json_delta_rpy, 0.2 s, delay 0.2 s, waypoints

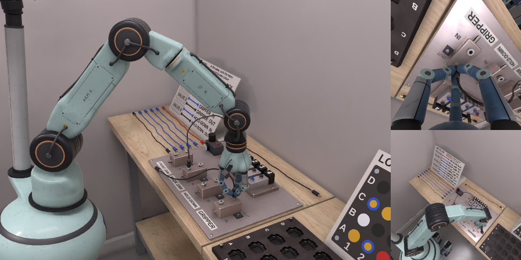R 382 -296 72, 0 0 -100, -1 100 0, 5, tips 0 -9 145, 10 5 146, -11 5 146. Camera -279 -1015 755, 53 73 -44, 81 -59 -2

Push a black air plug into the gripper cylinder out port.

{"arm": {"position": {"x": -0.6, "y": 0.7, "z": -13.4}, "rotation": {"roll": 0.0, "pitch": 0.3, "yaw": 0.0}, "grip": 0.15, "thumb": {"thumb_x": 0.0, "thumb_y": 21.5, "thumb_z": -14.4}, "index": {"index_x": -29.8, "index_y": -16.1, "index_z": -23.8}, "middle": {"middle_x": 30.2, "middle_y": -16.8, "middle_z": -24.0}}}
